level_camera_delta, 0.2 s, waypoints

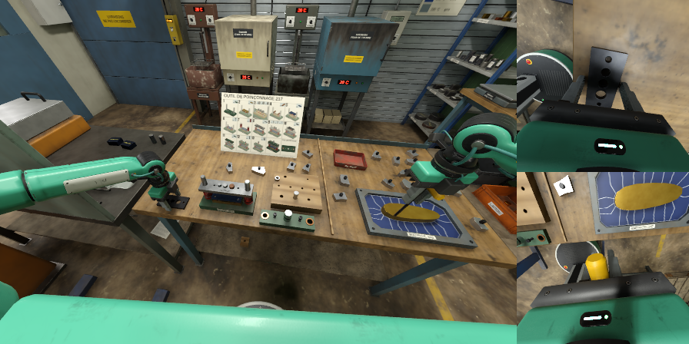R 430 396 280, 0 100 0, 100 0 -7, 19. L -357 601 416, 0 100 0, 15 0 99, 68. Base. Head 3 46. Camera 614, 0 72 70, 100 0 0

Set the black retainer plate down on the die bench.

R500500500500499500493 L501491500499500500500 B500500500 E500500
